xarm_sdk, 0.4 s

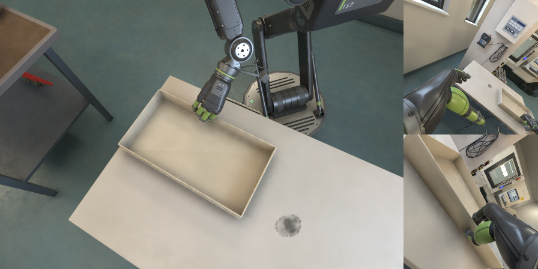R 276 -559 33, -2 -40 -92, 82 -54 22, 1, tips 15 36 124, 21 52 126, 4 52 125, -12 49 122, -28 51 109. L 437 100 319, -8 -91 -42, -100 5 8, 96, tips 15 12 123, 21 -106 124, 4 -106 125, -13 -107 122, -28 -104 102. Camera 617 -629 720, -38 5 -92, 27 96 -6
right.set_servo_cartesian([275.8, -558.7, 32.9, 166.6, 19.8, 52.1])
right.set_gripper_position(6)
right.move_thumb(15.4, 36.4, 124.0)
right.move_index(21.3, 52.3, 125.8)
right.move_middle(4.1, 51.7, 124.6)
right.move_ring(-12.3, 49.4, 121.9)
right.move_little(-27.6, 51.3, 108.7)
left.set_servo_cartesian([436.9, 99.9, 318.8, 169.1, -64.9, -83.0])
left.set_gripper_position(850)
left.move_thumb(15.0, 12.0, 123.1)
left.move_index(21.1, -105.6, 124.2)
left.move_middle(4.0, -106.2, 125.3)
left.move_ring(-12.6, -106.9, 121.5)
left.move_little(-28.2, -104.4, 102.2)

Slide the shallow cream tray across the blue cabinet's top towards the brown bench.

right.set_servo_cartesian([271.1, -556.1, 31.6, 166.9, 19.8, 52.1])
right.set_gripper_position(0)
right.move_thumb(15.3, 37.3, 123.5)
right.move_index(21.0, 51.2, 125.1)
right.move_middle(3.9, 51.0, 124.3)
right.move_ring(-12.1, 49.1, 121.6)
right.move_little(-27.5, 51.4, 108.7)
left.set_servo_cartesian([436.9, 99.6, 318.7, 169.2, -64.9, -83.1])
